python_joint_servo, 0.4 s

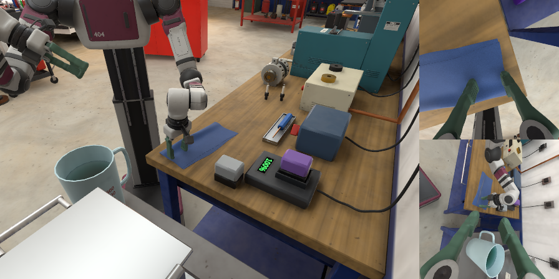R joints 43 24 102 -95 107 -84, 408 -65 1207, -1 77 -63, 68 47 56, 40. L joints 28 14 77 -161 109 41, 446 183 908, -10 -7 -99, 56 -83 0, 45. Torso joints 875. Camera 1132 156 1453, -79 16 -59, 20 98 0
right.servo_j([0.746, 0.426, 1.781, -1.667, 1.863, -1.465])
right.gripper.move(0.040)
left.servo_j([0.490, 0.245, 1.342, -2.803, 1.909, 0.711])
left.gripper.move(0.045)
torso.move(0.875)

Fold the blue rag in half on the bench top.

right.servo_j([0.747, 0.425, 1.773, -1.669, 1.863, -1.471])
left.servo_j([0.484, 0.237, 1.305, -2.815, 1.870, 0.699])
